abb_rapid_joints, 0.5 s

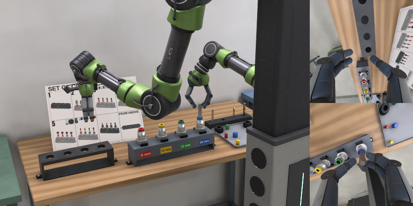R joints -10 -1 108 30 -83 129, 473 -97 1025, -1 -3 -100, -43 -90 3, 23, tips 0 -20 145, 12 20 147, -12 19 147. L joints 23 12 98 28 -81 137, 559 368 1057, -1 0 -100, 92 -39 0, 41, tips 0 29 145, 12 -28 147, -12 -29 147. Torso joints 821. Base. Camera -957 954 1690, 81 -47 -35, -51 -86 -3
T_ROB_R: MoveAbsJ [-10.2,-1.2,108.3,30.5,-83.1,128.5], vmax, fine, tool0;
T_ROB_R: g_MoveTo 22.9;
T_ROB_R: Set_thumb [0.0,-20.5,145.4];
T_ROB_R: Set_index [11.5,19.7,146.7];
T_ROB_R: Set_middle [-11.5,19.5,146.8];
T_ROB_L: MoveAbsJ [22.9,11.6,97.8,27.9,-80.6,136.8], vmax, fine, tool0;
T_ROB_L: g_MoveTo 40.8;
T_ROB_L: Set_thumb [0.0,29.3,145.0];
T_ROB_L: Set_index [11.5,-28.3,146.8];
T_ROB_L: Set_middle [-11.5,-28.7,146.6];
Set_torso [821.0];
Set_base [0.0,0.0,0.0];

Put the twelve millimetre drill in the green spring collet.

T_ROB_R: MoveAbsJ [-8.2,-0.2,112.7,30.5,-87.5,131.4], vmax, fine, tool0;
T_ROB_R: g_MoveTo 23.6;
T_ROB_R: Set_thumb [0.0,-20.6,145.3];
T_ROB_R: Set_index [11.5,20.2,146.7];
T_ROB_R: Set_middle [-11.5,20.6,146.7];
T_ROB_L: g_MoveTo 41.1;
T_ROB_L: Set_thumb [0.0,29.4,145.0];
T_ROB_L: Set_index [11.5,-28.6,146.9];
T_ROB_L: Set_middle [-11.5,-29.7,146.5];
Set_base [-0.1,-0.1,0.0];
